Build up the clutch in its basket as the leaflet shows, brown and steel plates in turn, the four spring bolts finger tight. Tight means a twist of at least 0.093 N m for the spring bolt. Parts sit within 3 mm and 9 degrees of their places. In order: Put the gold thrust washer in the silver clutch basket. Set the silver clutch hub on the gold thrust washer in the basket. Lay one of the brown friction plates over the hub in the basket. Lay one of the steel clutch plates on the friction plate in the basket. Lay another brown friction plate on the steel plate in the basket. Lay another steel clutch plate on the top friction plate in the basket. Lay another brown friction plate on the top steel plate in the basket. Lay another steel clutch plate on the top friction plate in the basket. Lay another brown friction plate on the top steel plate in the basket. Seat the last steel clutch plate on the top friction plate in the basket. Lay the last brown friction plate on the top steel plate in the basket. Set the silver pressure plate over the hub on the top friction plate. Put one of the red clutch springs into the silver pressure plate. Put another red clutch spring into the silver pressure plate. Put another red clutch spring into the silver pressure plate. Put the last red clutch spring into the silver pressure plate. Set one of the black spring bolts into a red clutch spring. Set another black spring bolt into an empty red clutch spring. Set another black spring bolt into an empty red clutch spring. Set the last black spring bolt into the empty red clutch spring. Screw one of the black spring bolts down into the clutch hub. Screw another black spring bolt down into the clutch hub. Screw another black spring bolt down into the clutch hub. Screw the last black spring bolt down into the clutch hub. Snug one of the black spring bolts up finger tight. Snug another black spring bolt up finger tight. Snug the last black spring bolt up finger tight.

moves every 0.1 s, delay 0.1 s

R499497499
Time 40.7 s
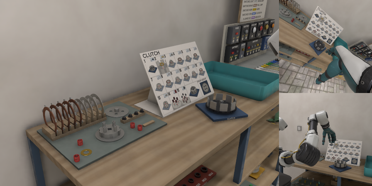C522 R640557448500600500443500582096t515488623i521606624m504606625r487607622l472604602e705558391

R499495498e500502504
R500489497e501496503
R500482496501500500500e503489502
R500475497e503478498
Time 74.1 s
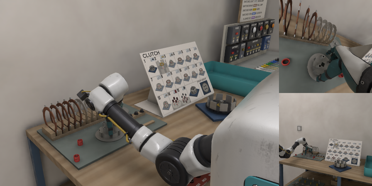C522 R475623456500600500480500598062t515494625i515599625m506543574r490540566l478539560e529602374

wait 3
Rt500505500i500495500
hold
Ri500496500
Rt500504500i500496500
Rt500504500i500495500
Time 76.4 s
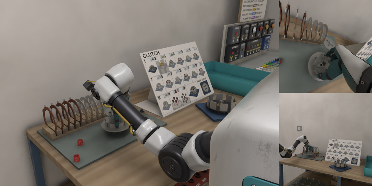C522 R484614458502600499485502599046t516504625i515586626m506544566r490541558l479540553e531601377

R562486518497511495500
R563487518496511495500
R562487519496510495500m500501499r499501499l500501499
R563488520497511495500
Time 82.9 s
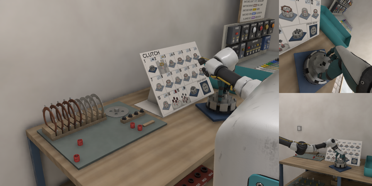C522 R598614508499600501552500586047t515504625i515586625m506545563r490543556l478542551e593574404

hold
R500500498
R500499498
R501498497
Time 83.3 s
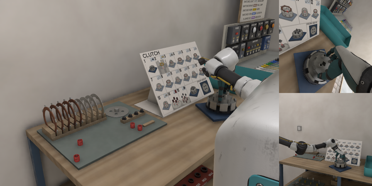C522 R598614508499600501552500586047t515503625i515586625m506545563r490543556l478542551e593574404

hold
R500497498
R499496497
hold
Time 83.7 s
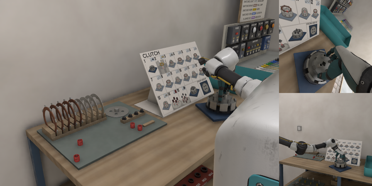C522 R598614508499600501552500586047t516503625i515586625m506545563r490543556l478542551e594574404

hold
R499495498500499500500t501542493i504460491
R499496498
R499497497
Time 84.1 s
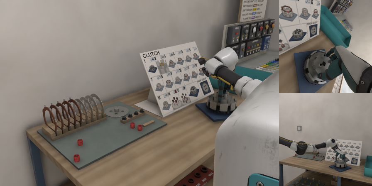C522 R598614508499600501551500586047t515504625i514586625m506545563r490543556l478542551e594574404

R500499497
R500499497
R500500497
hold
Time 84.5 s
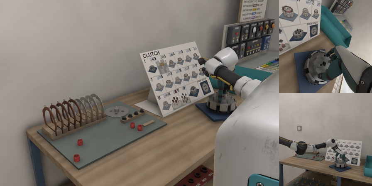C522 R598614508499600501551500586047t514504625i514586625m506545563r490543556l478542551e593574404

hold
hold
R501498498
R502498498
hold
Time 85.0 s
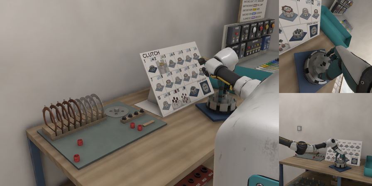C522 R598614508499600501551500586047t514504625i514586625m506545563r490543556l478542551e593574405

R502496498
R503497498
R503496497
R502495497
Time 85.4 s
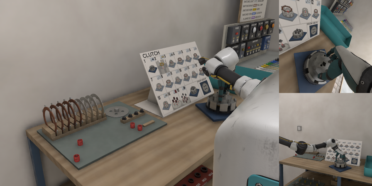C522 R598614508499600500551500586047t514503625i514585625m506545563r490543556l478542551e593574405

R500496497
R500497497
R500498497
R501499497
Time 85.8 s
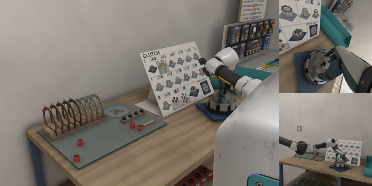C522 R598614508499600501551500586047t514503625i514586625m506545563r490543556l478542551e594574404

hold
hold
R502499497
R501498496
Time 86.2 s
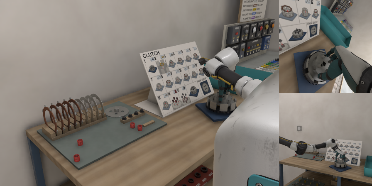C522 R598614508499600501551500586047t514503625i514585625m506545563r490543556l478542551e594574404

R501497495
hold
R499496496
hold
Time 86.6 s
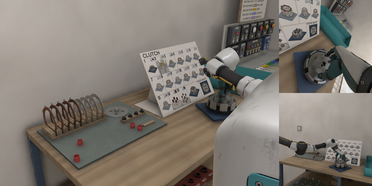C522 R598614507499600501551500586047t515503625i514586625m506545563r490543556l478542551e595574404

R500497496
R500499497
hold
R500500497
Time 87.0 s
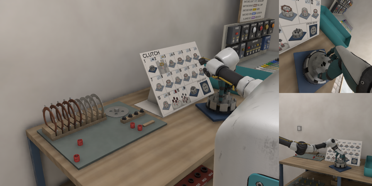C522 R598614507499600501551500586047t515504625i514586625m506545563r490543556l478542551e595574404

hold
R498499496
R497497496
R498498497
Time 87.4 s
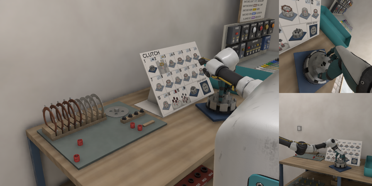C522 R598614507499600501551499586047t515504625i514586625m506545563r490543556l478542551e595574404

R500499497
R501499497
hold
R500500497
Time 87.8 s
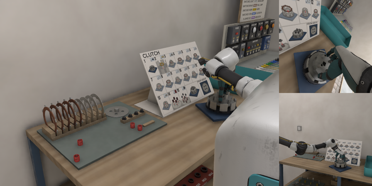C522 R598614508499600501551500586047t514504625i514586625m506545563r490543556l478542551e594574404

hold
R499499497
R498498498
R497498498
R498496498
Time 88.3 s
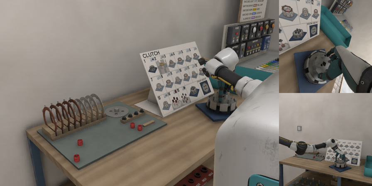C522 R598614508499600501551500586047t514504625i514586625m506545563r490543556l478542551e594574404

hold
R499496498
R500495499
hold
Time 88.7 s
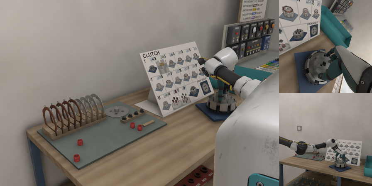C522 R597614508499600501551500586047t513504625i514586625m506545563r490543556l478542551e593574405

R501497498
R501499497
R501500497
Rt504542493
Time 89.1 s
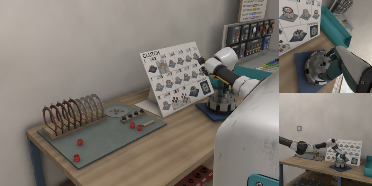C522 R597614508499600501551500586047t513504625i514586625m506545563r490543556l478542551e592574405

R501499498
hold
R502497499
R501497498
